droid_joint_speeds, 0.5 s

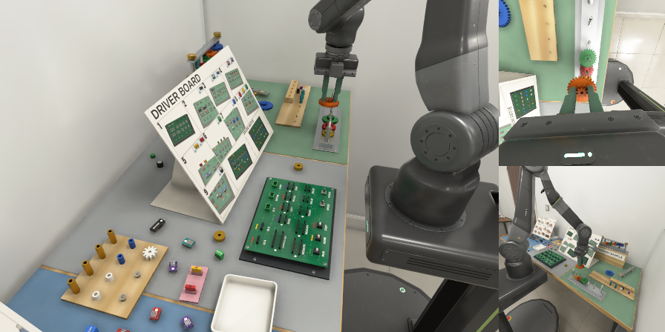R joints 42 27 106 1 48 40, 300 -304 942, 0 1 -100, -99 -12 -1, 22. Torso joints 460. Camera 305 602 1372, 20 -76 -62, -97 -26 1

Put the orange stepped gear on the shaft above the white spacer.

[0.29, 0.27, -0.30, -0.01, 0.03, -0.08, 1.00, 0.000]
